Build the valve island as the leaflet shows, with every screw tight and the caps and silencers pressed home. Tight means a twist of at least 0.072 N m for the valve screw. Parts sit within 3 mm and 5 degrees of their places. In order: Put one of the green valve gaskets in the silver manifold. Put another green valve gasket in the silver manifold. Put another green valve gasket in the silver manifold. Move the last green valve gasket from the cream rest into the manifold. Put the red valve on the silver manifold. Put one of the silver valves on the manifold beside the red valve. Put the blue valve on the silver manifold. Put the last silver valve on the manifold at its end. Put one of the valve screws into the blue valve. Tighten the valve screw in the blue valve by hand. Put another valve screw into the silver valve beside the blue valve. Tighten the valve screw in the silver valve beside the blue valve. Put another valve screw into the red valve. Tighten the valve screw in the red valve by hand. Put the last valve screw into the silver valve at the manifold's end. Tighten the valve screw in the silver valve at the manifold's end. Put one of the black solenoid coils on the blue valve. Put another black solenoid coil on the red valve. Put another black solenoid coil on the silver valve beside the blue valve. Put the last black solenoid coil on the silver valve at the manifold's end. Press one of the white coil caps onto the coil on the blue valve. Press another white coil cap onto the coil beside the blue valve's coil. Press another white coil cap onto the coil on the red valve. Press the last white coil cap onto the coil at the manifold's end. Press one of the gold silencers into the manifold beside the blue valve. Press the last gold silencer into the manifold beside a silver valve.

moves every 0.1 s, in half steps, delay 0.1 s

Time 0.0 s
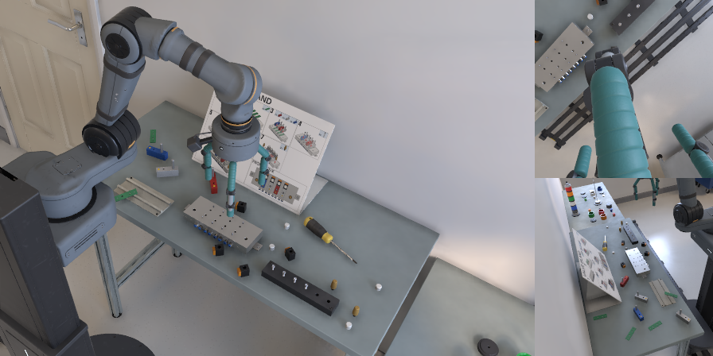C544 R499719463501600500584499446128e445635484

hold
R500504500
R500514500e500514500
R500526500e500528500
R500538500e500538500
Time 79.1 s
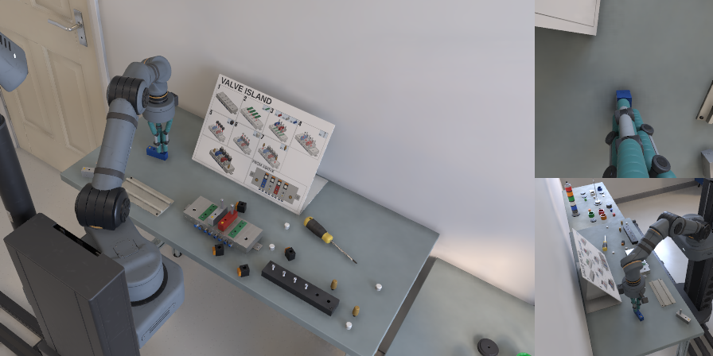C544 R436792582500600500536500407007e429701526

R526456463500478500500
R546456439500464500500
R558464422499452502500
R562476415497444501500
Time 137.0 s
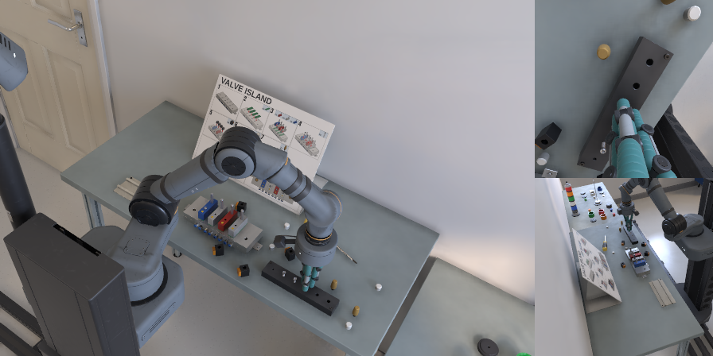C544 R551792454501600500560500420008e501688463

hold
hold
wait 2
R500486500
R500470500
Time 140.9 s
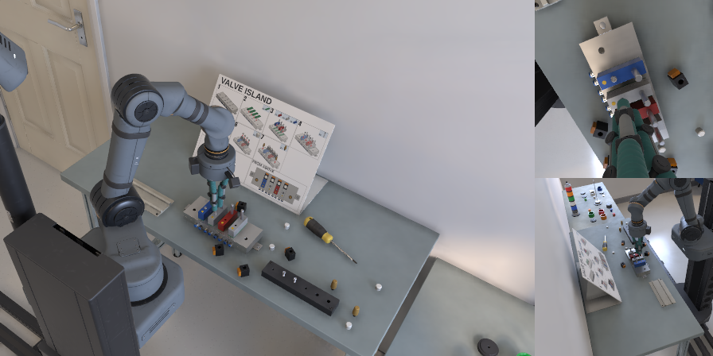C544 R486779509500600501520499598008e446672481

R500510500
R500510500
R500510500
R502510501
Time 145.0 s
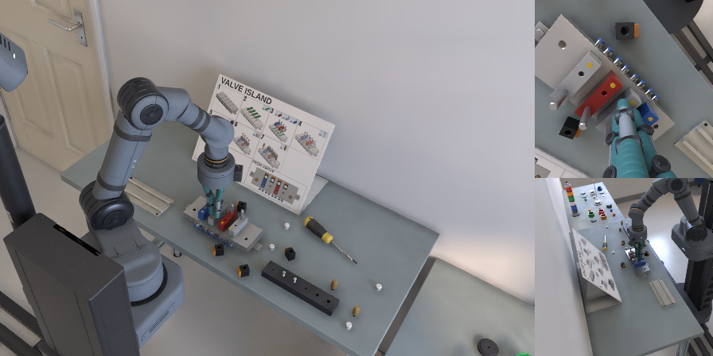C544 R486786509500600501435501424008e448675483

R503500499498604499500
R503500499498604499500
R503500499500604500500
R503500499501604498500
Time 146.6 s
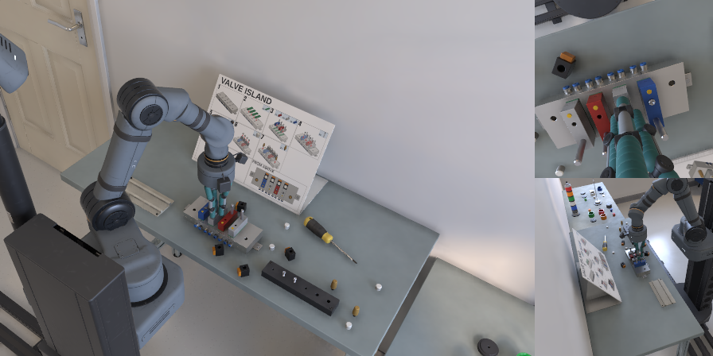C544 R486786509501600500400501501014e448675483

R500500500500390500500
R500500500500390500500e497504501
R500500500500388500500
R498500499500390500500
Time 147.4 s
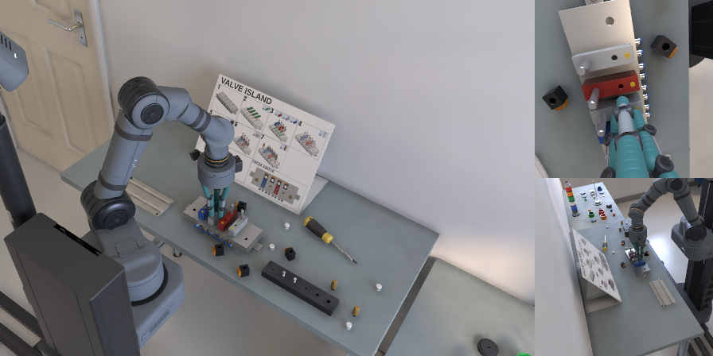C544 R487786509501600501508500400014e448675483

R500500500500388500500
R502500501498388499500
R500500500498390499500
R500500500499390502500e500504500
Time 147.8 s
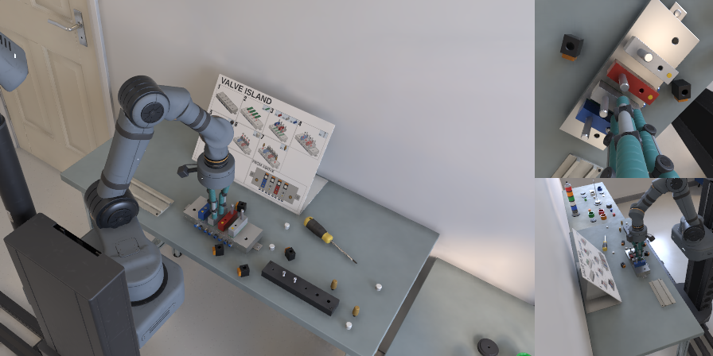C544 R487786509501600501580499440014e448674484

R500500500499390502500
R500500500500390500500
R500500500500390500500
R500500500500390500500
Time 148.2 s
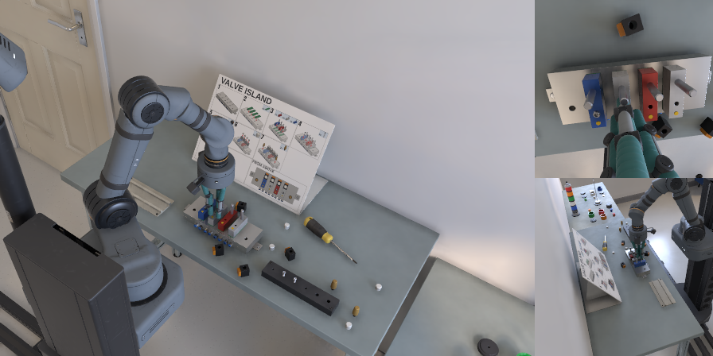C544 R486786509501600501596499528014e448674484

R500500500498390499500
R500500500498388499500
R500500500500388500500
R500500500500396500500
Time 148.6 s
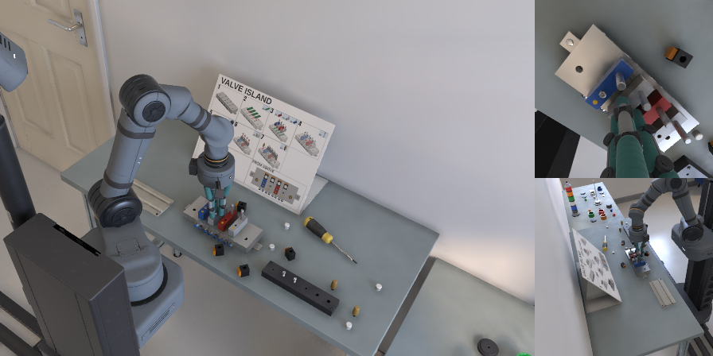C544 R486786509501600500543499590014e449673484

R500500500500424500500
R500500500500456500500
R500500500500482500500
hold
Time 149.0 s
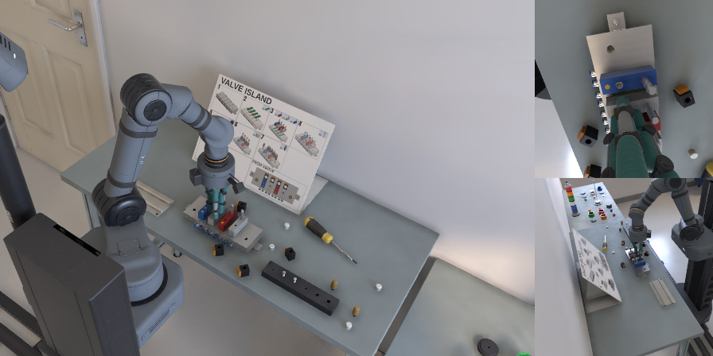C544 R486786509501600501497500600014e449673484

R500500500500500500500
hold
R500500500500498500500
R500502500500488500500
R500502500500480500500
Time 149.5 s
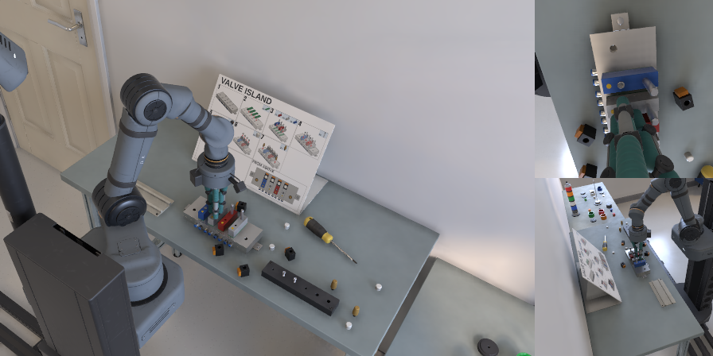C544 R486786509501600501494500600014e450673484

R500500500500486500500
hold
hold
hold
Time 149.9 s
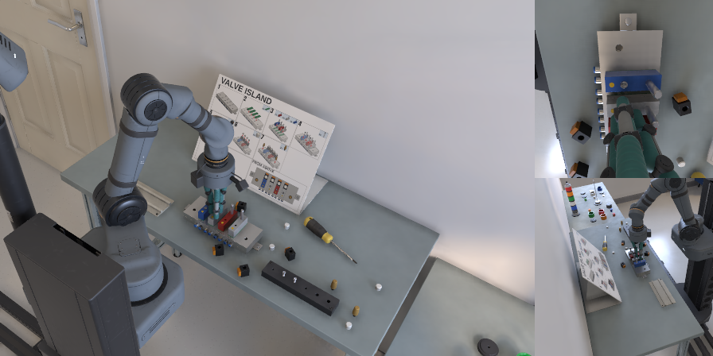C544 R486786509501600501485500599014e450673484

R500500500500524500486
R500500500500550500500
R500500500500578500500
R503500499500598500500
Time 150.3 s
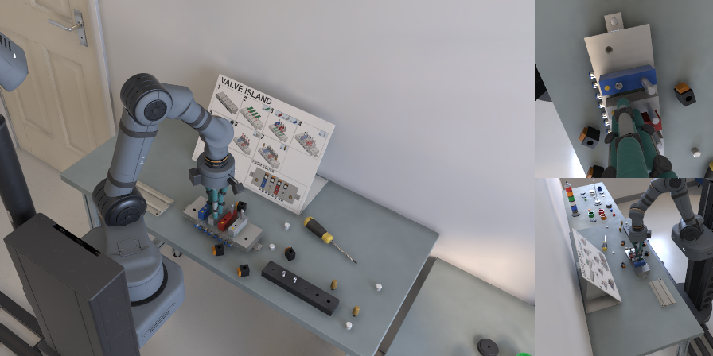C544 R486786509501600500510499599009e450673484

R503500499500608500500
R503500499500610500500
R503500499500612500500e496510500
R503500499500612500500
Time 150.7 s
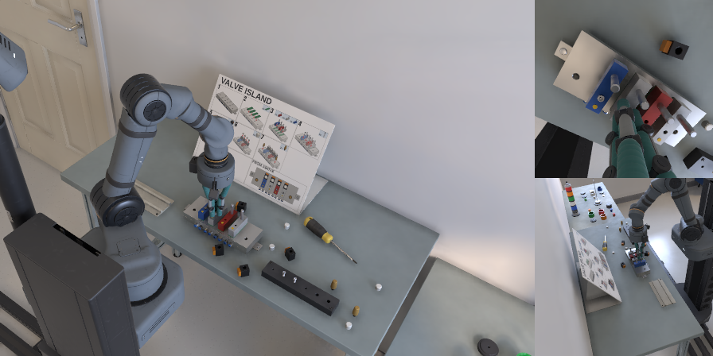C544 R486786509500600500579500561008e449673484

R503500499501610498500
R503500499501610498500
R503500499500610500500
R503500499500610500500
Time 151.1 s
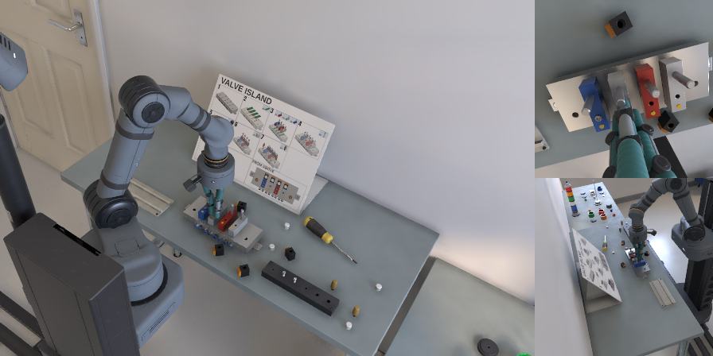C544 R486786509500600500598500482008e448674484

R503500499501610498500
R503500499501610498500
R503500499500612500500
R503500499500612500500
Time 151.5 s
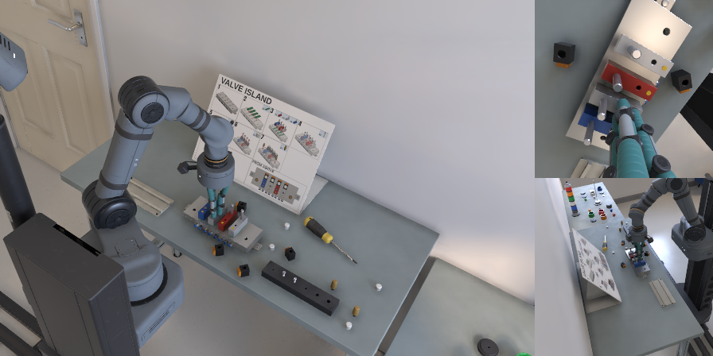C544 R486786509501600500553500415008e448674484

R503500499500610500500
R503500499501610498500
R503500499501612498500
R503500499500610500500
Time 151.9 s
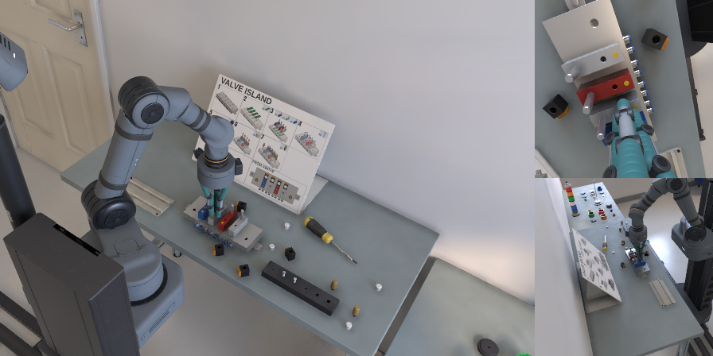C544 R486786509501600501473501404008e448674484

R503500499500610500500e494506500
R503500499500612500500
R503500499499610497500
R503500499498610499500
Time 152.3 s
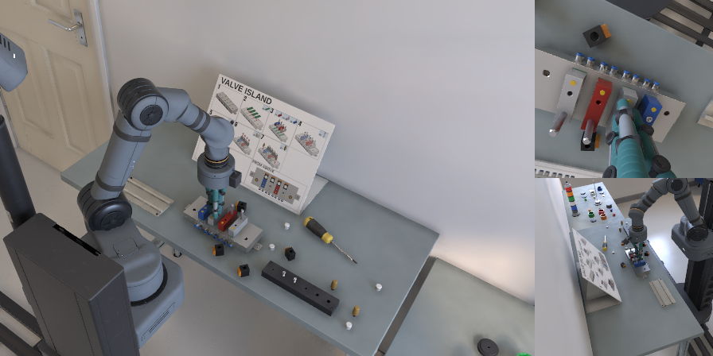C544 R486786509500600500406501465008e448675483

R503500499500610500500
R503500499500610500500
R503500499501610498500
R503500499500608500500
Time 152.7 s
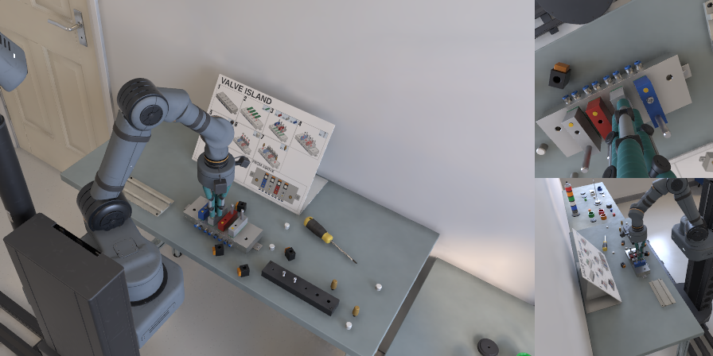C544 R486786509501600501411500546008e447675483

R503500499500588500500
R503500499498560499510
R503500499498510499506
R503500499500462500500
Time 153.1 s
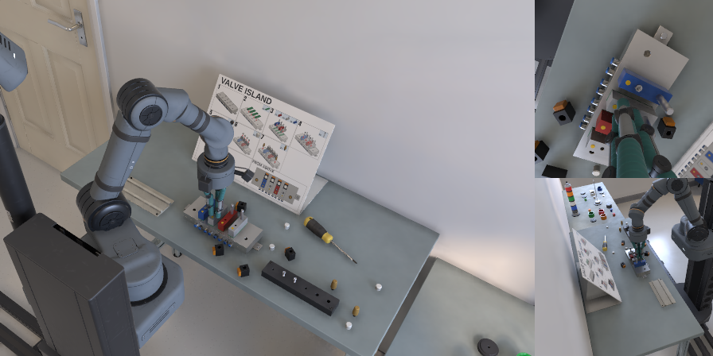C544 R486786509501600500440500580012e447676483

R500500500500424500500e499502497
R497500501500400500500
R497498501500392500500
R500500500500390500500
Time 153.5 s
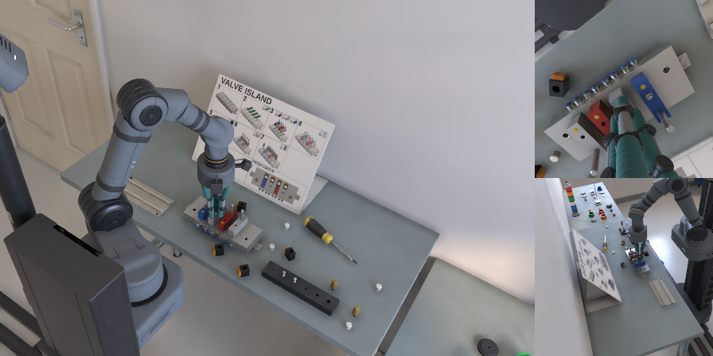C544 R486786509501600500405501532014e447676483

R503500499500390500500
R500500500500388500500
R500500500500388500500
R500500500500390500500e497504501
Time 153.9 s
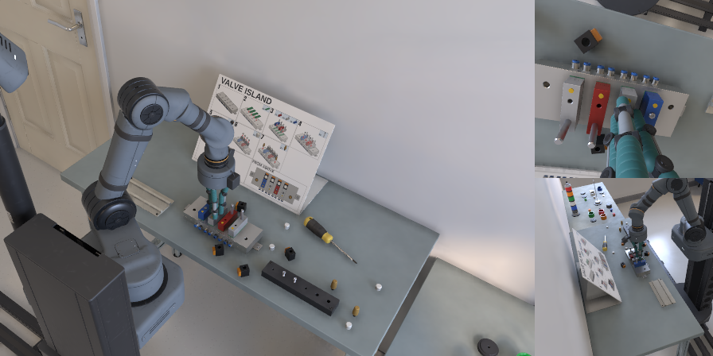C544 R486786509501600501419501442014e448675483

R500500500500390500500
R498500499500390500500
R502500501500390500500
R502500501500390500500
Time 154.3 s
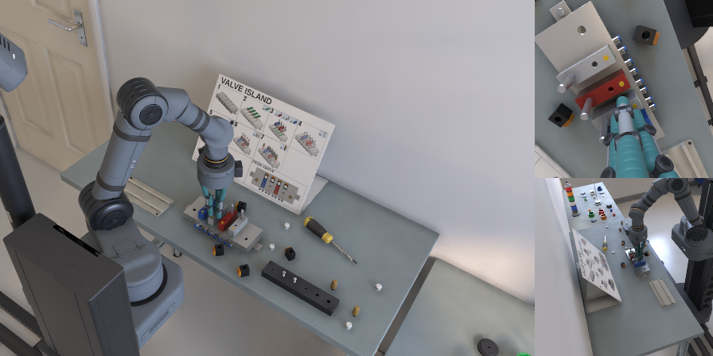C544 R487786509501600501488501401014e448675483

R498500499500388500500
R498500499498388499500
R500500500498390499500
R502500501500390500500
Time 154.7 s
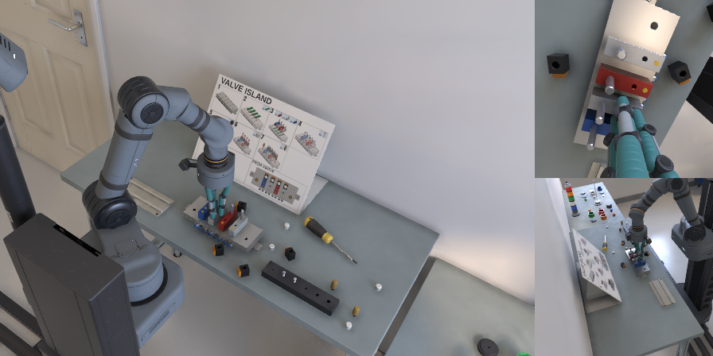C544 R486786509501600500557500418014e448674483

R502500501499390502500
R500500500499390502500
R500500500500390500500e498504499
R500500500500390500500
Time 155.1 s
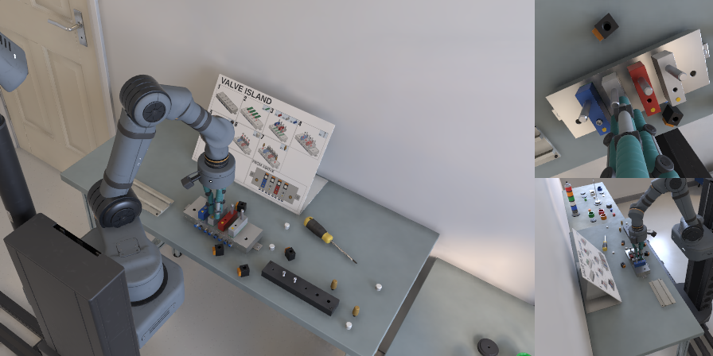C544 R487786509501600500599500487014e449674484

R498500499500388500500
R502502501498390499500
R502502501498390499500
R498500499500390500500
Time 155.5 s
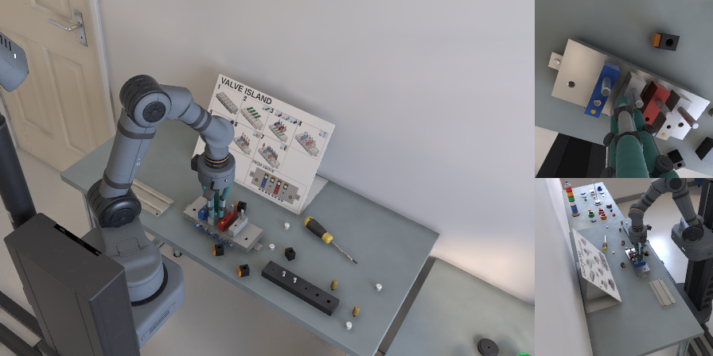C544 R487786509501600500576499565014e449674484

R498498499500388500500
R500500500500392500500
R502500501500412500500
R500500500500438500500
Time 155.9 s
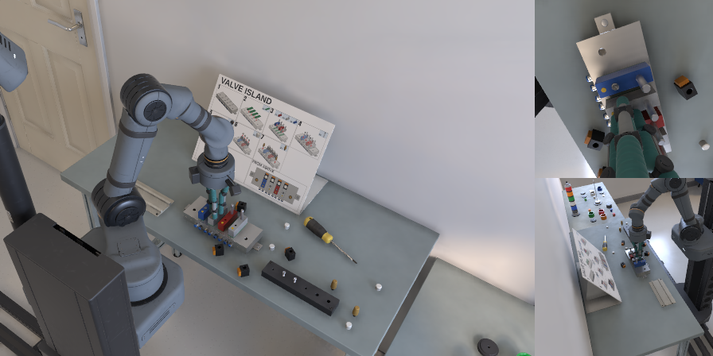C544 R487786509501600501500499600014e450673484

R500500500500466500500
hold
hold
hold
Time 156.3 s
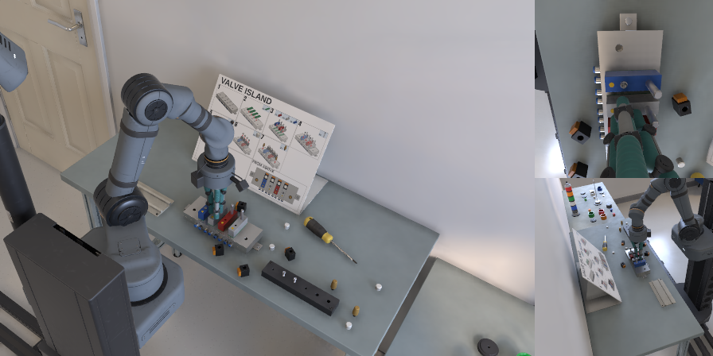C544 R487786509501600501484499599014e450673484

R499500497500524500486
R500500500500550500500
R500500500500578500500
R502498501500600500500
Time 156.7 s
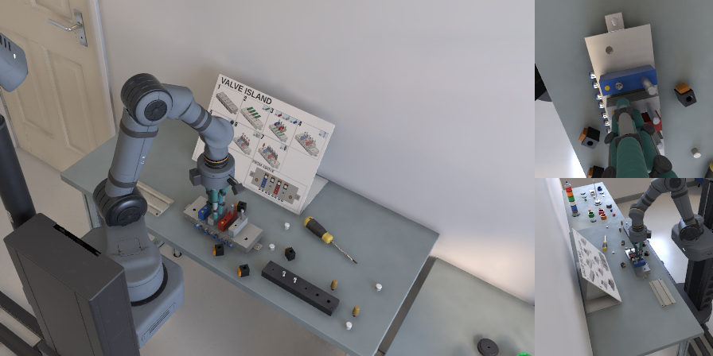C544 R486786509501600501519499598009e450673484

R503498499500610500500e494508500
R503498499500610500500
R503498499501610498500
R503498499500610500500
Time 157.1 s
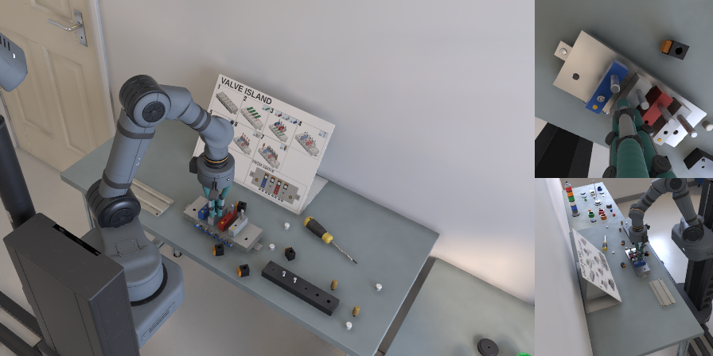C544 R486786509501600500579499561008e449674484

R503498499500610500500
R503498499500610500500
R503498499500610500500
R503498499501612498500
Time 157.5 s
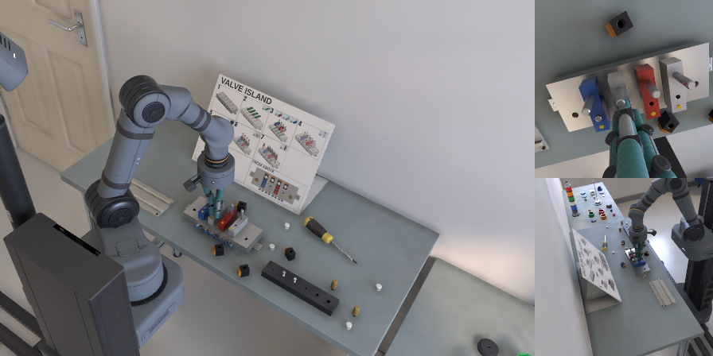C544 R486786509500600500596500472008e449674484

R503498499501612498500
R503498499500610500500
R503498499500610500500
R503498499501610498500
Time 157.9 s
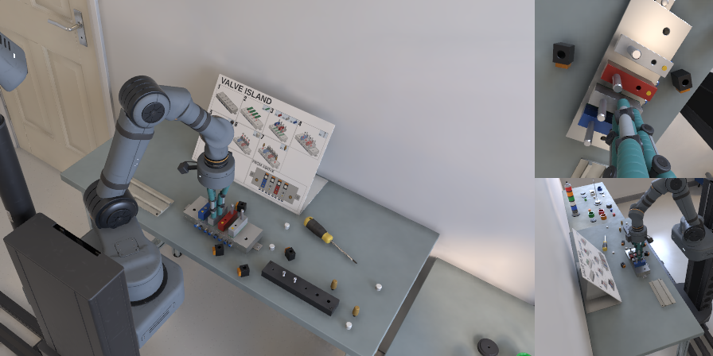C544 R486786509500600500553500415008e449674484

R503498499501610498500
R503498499500610500500
R503498499500612500500e494506498
R503498499501612498500
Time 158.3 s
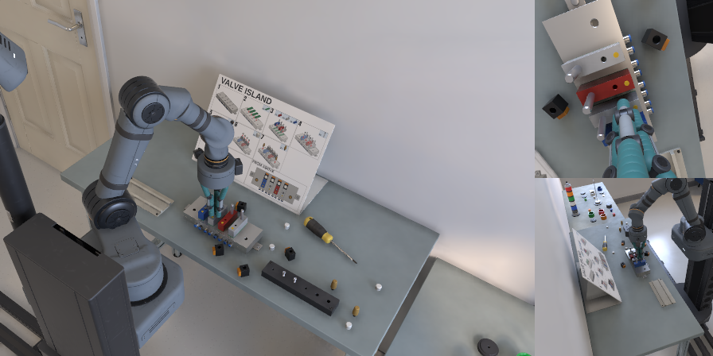C544 R486786509500600500463500407008e448675484

R503498499501610498500
R503498499500610500500
R503498499500612500500
R503498499501612498500
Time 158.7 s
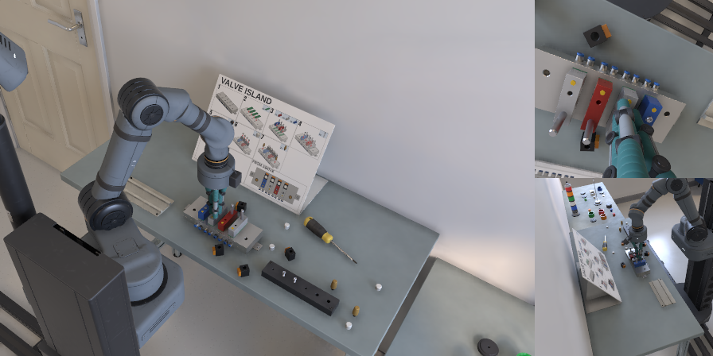C544 R486786509500600500410500456008e448675483

R503498499501610498500
R503498499500610500500
R503498499500610500500
R503498499500606500500
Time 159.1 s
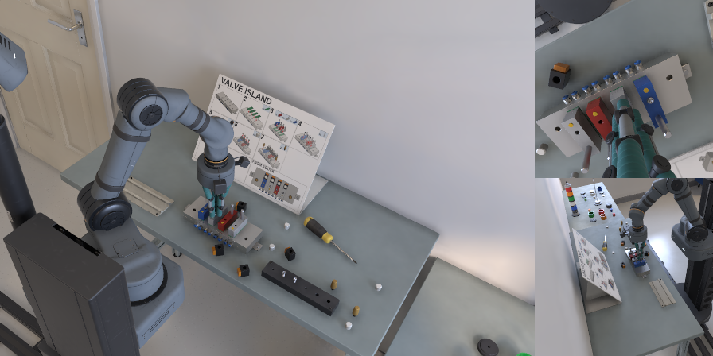C544 R486786509500600501407500537008e448675483

R503498499500588500500
R503498499498560499510
R503498499498510499507
R503498499500462500500
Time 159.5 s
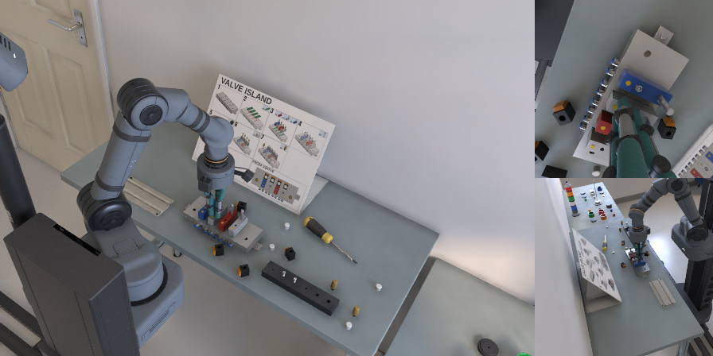C544 R487786509501600500438500578014e447675483

R500500500500424500500e498504499
R499500502500400500500
R497500501500392500500
R500500500500390500500
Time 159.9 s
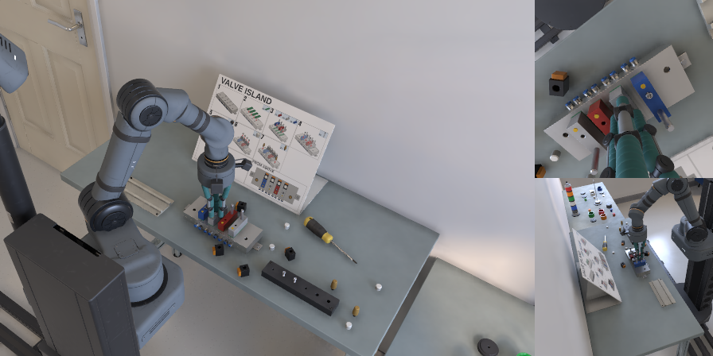C544 R486786509501600500402501522015e447676483

R500500500500390500500
R500500500500390500500
R500500500500390500500
R500500500500388500500e499504502
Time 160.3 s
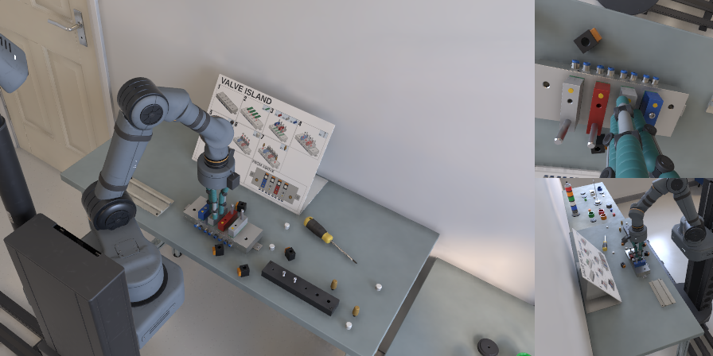C544 R487786509501600501413501451015e448675483

R500500500500390500500
R498500499500390500500
R502500501498390499500
R502500501498388499500
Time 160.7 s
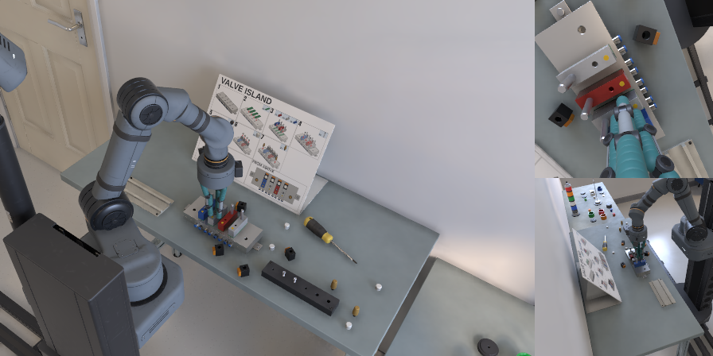C544 R486786509501600501477501403015e448675483

R498500499500388500500
R499500497499390502500
R500500500499390502500
R502500501500390500500
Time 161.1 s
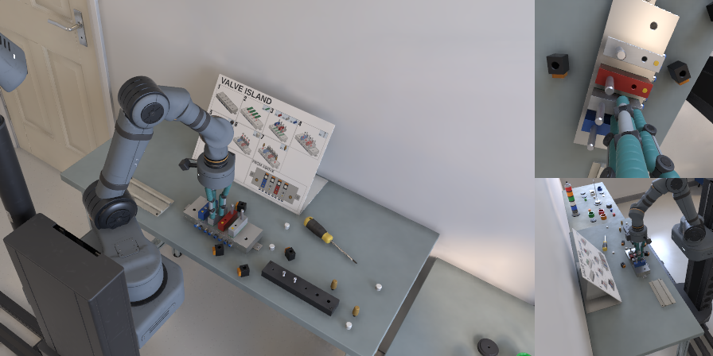C544 R486786509501600500565500424015e449674484

R500500500500390500500e498502499
R498500499500390500500
R500500500500390500500
R502500501500390500500
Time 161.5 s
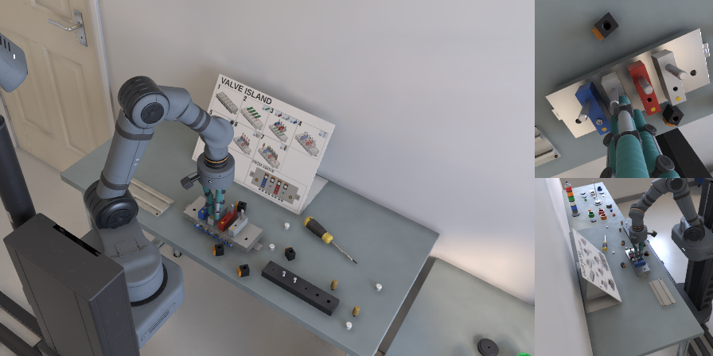C544 R486786509501600501600499497015e448674483

R500500500498388499500
R500500500498388499500
R500500500500390500500
R500500500499390502500
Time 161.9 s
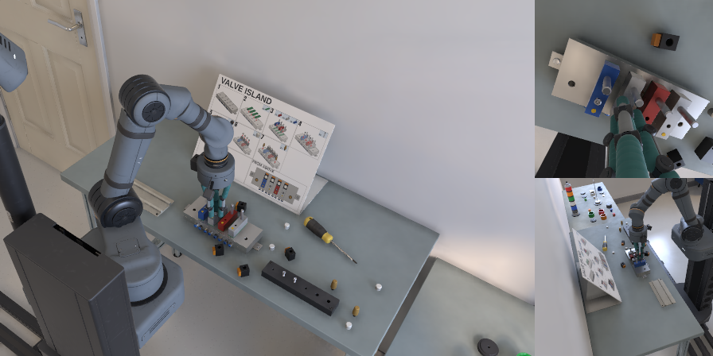C544 R486786509501600500576499565015e449673484

R500500500500390500500
R500500500500394500500e498500499
R500500500500412500500
R500500500498436499500
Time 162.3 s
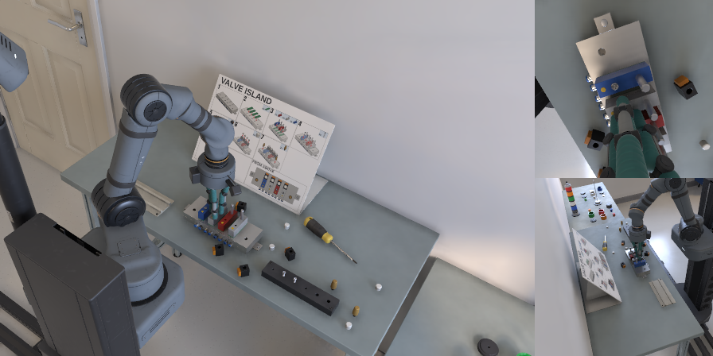C544 R486786509501600501500499600015e449673484

R502500501498466499500
R500500500500490500500
hold
hold
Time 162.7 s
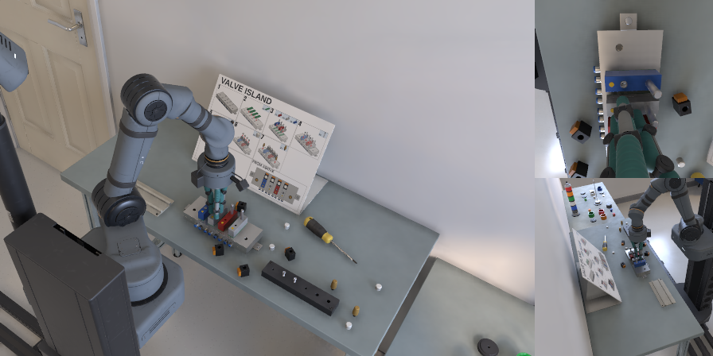C544 R486786509501600500484500599015e450673484

R500500500500524500485
R500500500500550500500
R500500500500578500500
R503500499500600500500
